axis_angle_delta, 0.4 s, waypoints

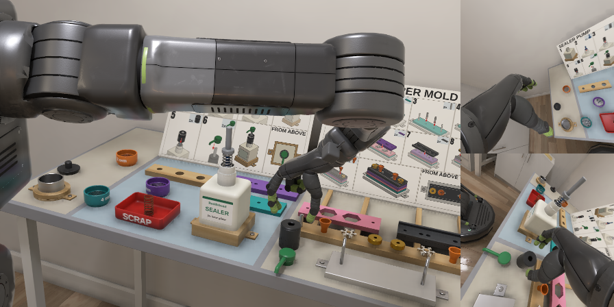R 304 -543 82, 0 0 -100, 50 86 0, 58, tips 15 10 124, 24 83 125, 6 83 125, -10 40 66, -21 39 60. L 497 -81 472, 0 0 -100, -100 0 0, 96, tips 15 12 123, 21 -106 124, 4 -106 125, -13 -107 122, -28 -104 102. Camera -523 -413 516, 93 0 -36, 2 -100 5

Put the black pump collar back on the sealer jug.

right position: 0.0 -0.1 -0.7; rotation: -0.63 -0.74 -0.23 0.2; gripper: 5.8; thumb: 0.0 0.0 0.0; index: 0.0 -0.1 0.0; middle: 0.0 0.0 0.0; ring: 0.0 0.0 -0.1; little: 0.0 -0.1 0.0
left position: 0.0 0.0 0.0
